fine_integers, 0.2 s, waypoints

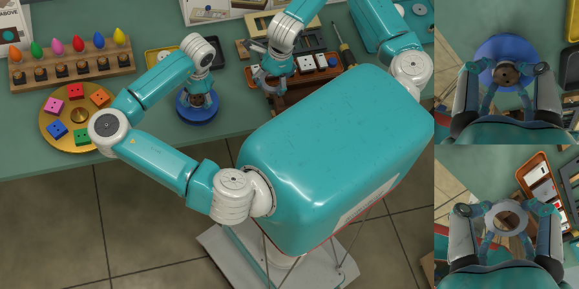R 296 -62 124, 0 -1 -100, -27 -96 1, 66, tips 0 -39 122, 39 0 122, 0 40 122, -40 0 122. L 399 117 60, -1 0 -100, 100 6 -1, 45, tips 0 27 123, 31 0 124, 0 -31 124, -28 0 123. Base. Camera -216 578 1331, 33 -30 -90, -59 -80 5
29555,-6181,12430,31061,-4235,-1,6572,0,-3929,12221,3910,0,12247,0,3983,12241,-4012,0,12237,39897,11695,6048,-21465,-22858,188,4486,0,2721,12327,3095,0,12378,0,-3105,12381,-2827,0,12298,0,0,0

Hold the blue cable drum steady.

29581,-6189,12428,31061,-4234,-3,5092,0,-542,10785,-590,-300,9947,0,-630,9981,587,-300,9937,39994,11693,6655,-21468,-22871,192,3751,0,2142,12232,2512,0,12211,0,-2561,12177,-2484,0,12199,-4,0,-5
